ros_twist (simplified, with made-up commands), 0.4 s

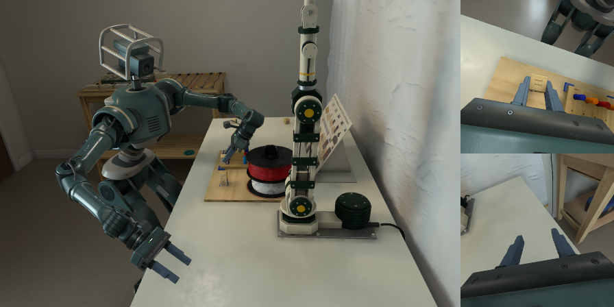R 571 -656 115, 86 0 -51, -1 -100 0, 56. L 448 -46 131, -57 -22 -79, -36 93 0, 29. Base. Camera 995 -1244 786, -36 82 -44, 93 37 -6

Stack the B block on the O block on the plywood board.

right_twist: {linear: {x: 0.000, y: 0.000, z: 0.000}, angular: {x: 0.00, y: 0.00, z: 0.00}}
right_gripper: {position: 0.056}
left_twist: {linear: {x: -0.001, y: -0.036, z: -0.034}, angular: {x: 0.01, y: 0.01, z: -0.19}}
left_gripper: {position: 0.000}
cmd_vel: {linear: {x: 0.000, y: 0.000}, angular: {z: 0.000}}
